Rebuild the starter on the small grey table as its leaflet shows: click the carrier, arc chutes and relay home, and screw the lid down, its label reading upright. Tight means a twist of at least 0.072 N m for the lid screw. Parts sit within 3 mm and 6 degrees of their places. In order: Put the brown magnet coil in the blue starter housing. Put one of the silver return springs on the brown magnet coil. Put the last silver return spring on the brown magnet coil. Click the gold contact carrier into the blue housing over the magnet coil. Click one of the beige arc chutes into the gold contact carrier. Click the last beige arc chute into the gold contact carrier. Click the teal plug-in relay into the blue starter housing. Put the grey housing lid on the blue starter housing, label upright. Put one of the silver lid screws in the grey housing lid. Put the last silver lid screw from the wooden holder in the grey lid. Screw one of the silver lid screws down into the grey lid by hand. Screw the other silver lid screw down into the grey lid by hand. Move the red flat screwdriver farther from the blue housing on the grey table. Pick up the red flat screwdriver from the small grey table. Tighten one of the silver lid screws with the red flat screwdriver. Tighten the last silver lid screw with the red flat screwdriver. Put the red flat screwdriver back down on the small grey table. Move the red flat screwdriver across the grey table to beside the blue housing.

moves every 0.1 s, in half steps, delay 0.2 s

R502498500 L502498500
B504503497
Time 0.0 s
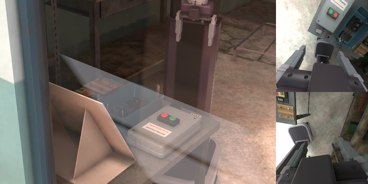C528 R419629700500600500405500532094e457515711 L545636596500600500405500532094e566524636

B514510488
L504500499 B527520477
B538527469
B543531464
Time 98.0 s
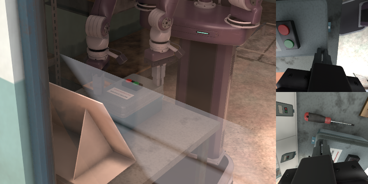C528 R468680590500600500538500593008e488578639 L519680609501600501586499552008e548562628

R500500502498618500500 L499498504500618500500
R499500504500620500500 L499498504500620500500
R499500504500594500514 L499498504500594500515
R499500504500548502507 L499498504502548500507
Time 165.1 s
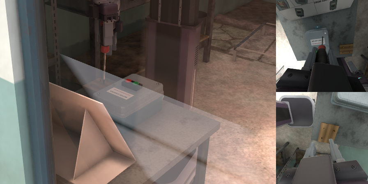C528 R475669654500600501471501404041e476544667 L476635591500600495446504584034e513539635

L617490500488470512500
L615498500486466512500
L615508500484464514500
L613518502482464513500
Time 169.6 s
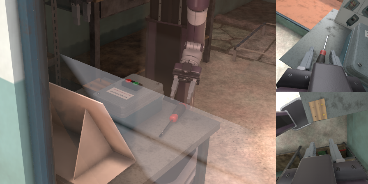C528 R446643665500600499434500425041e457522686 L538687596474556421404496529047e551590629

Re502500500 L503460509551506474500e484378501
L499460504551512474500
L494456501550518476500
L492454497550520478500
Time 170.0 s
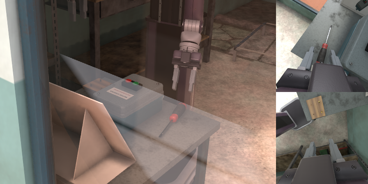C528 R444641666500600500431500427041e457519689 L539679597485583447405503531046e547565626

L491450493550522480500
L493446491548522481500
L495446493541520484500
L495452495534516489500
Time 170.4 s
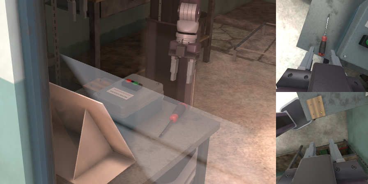C528 R444641666499600500431500427041e457519689 L537670596494598480411504546046e545548625

L496470497521510493500
hold
L500496502
hold
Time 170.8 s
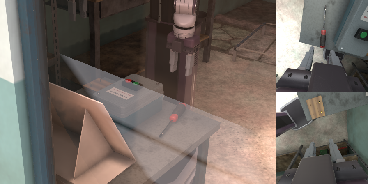C528 R444641666499600500431500427041e457519689 L536663595500600500416500554046e544541623

R500500502e500504502 Le500502500
R500506502e500510502 L500506500e500510498
R500518502e500522502 L502520502e500522498
R500534502e496534497 L502534502e501536496
R502544502e495544493 L500544502e501544496
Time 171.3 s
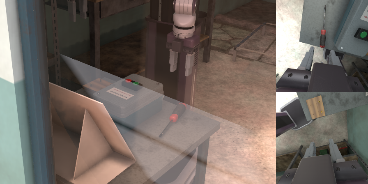C528 R444642666499600500431500427041e457520690 L536663595500600500416500554046e544542623

R502542502e497542495 L500542500e500544498
R500538502e498540498 L500538502e500540498
R500534502e498536500 L502532502e500536500
R502534502e500536500 L501532504e500536500
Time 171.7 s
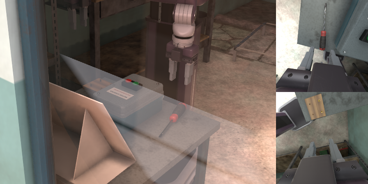C528 R444650666499600500431500427041e456528689 L536672595500600500416500554046e543550622

R502532502e500536502 L500532502e500536500
R500536502e498538500 L500536502e500538498
R500536502e498538500 L500536500e500538498
R500536502e498538500 L502536502e500538498
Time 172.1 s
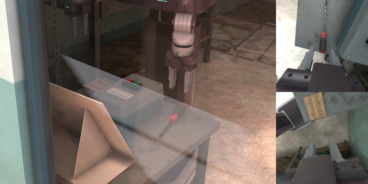C528 R444658666499600500431500427041e456537689 L536680595500600500416500554046e543559622

R502532502e500536500 L502532502e500536500
R502532502e500534500 L500530502e502534500
R502532502e500534500 L500532502e500534500
R500532502e498534500 L500532502e500534500
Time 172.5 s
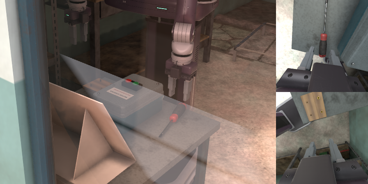C528 R444665666499600500431500427041e456543689 L536687595500600500416500554046e543565622

R500524502e501530504 L502524502e502528502
R500512502e503518509 L500510500e503516505
hold
hold
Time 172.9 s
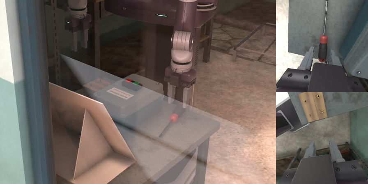C528 R444672666499600500431500427041e456550689 L536693595500600500416500554046e544571623

hold
hold
L499514506508490511503
L496526512513480522500
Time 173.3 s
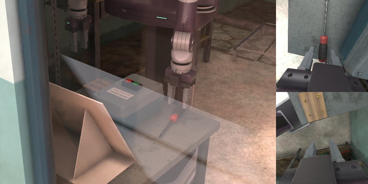C528 R444672666499600500431500427041e457551690 L536693595500600500416500554046e544572623

L496536510511482520495
L497538504504490511500
L498536500
L498530502
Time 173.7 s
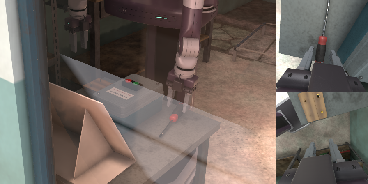C528 R444672666499600500431500427041e457551690 L535698597490599506412488546049e547577620

L500518502500500502500
L500506500500500502460
L500500500500500500460
L500498500500500500490
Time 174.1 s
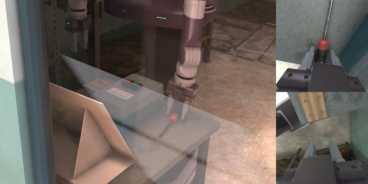C528 R444672666499600500431500427041e457551690 L535705596487599507411486544033e548583618

L500500500498500500490
L500500502498500500490
hold
hold
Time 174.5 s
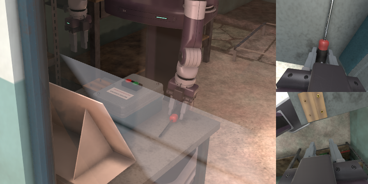C528 R444672666499600500431500427041e457551690 L535705596487599506412486544033e548583618

hold
hold
L502476502
L502450502
L502422502500506500500
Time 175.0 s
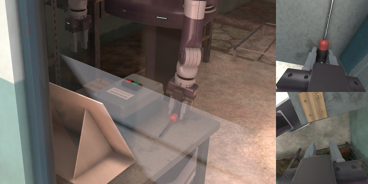C528 R444672666499600500431500427041e457551690 L535705596487599506411486544033e547583618

L499406504502516500500
L494404513502540500500
L487412520502562500500
L476418527500574500500
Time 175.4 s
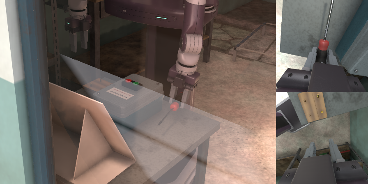C528 R444672666499600500431500427041e457551690 L535691597487599506414486549033e548571623

L463424527500576500500
L449436526502576498500
L439448527502578498500
L427458525500578500500
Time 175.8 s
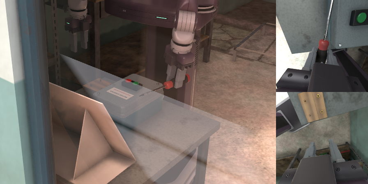C528 R444672666499600500431500427041e457551690 L530674601492599511446486583033e546558632

L421468524500578502500
L418478519502578502500
L416486517502576500500
L417494513500576500500
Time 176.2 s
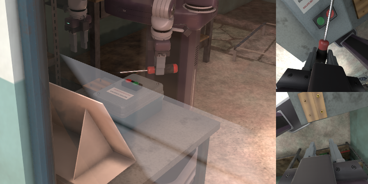C528 R444672666499600500431500427041e457551690 L516665606500599513498487599033e537554638

L417500513500576502500
L417506511502576502500
L418512507500576502500
L418518505500578502500
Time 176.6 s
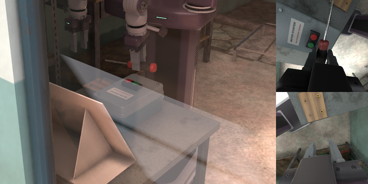C528 R444672666499600500431500427041e457551690 L499664609508599512550486585033e525557640

R502498500 L418520505500578502500
L418524503500576502500
L419530499500576502500
L424538496500576502500
